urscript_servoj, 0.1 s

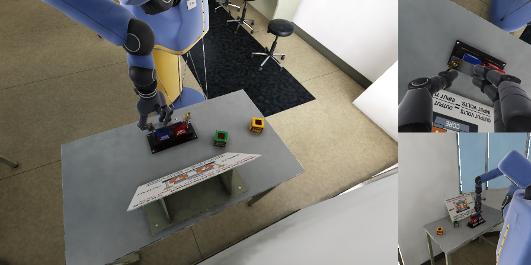R joints 26 123 -40 127 -64 17 38, 369 -687 152, -1 1 -100, 27 96 1, 31, tips 0 -25 175, 15 28 178, -15 28 178. Torso joints 605. Base. Camera 727 -991 783, -25 48 -84, 86 50 3
servoj([0.4544, 2.1408, -0.7058, 2.2175, -1.1232, 0.2996, 0.6677])
rq_move(204)
set_thumb([0.000, -0.025, 0.175])
set_index([0.015, 0.028, 0.178])
set_middle([-0.015, 0.028, 0.178])
set_torso([0.605])
set_base([0.000, 0.000, 0.0000])

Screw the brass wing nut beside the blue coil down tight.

servoj([0.4826, 2.1645, -0.7505, 2.2247, -1.1079, 0.2940, 0.6806])
rq_move(192)
set_thumb([0.000, -0.031, 0.177])
set_base([0.000, 0.000, -0.0002])
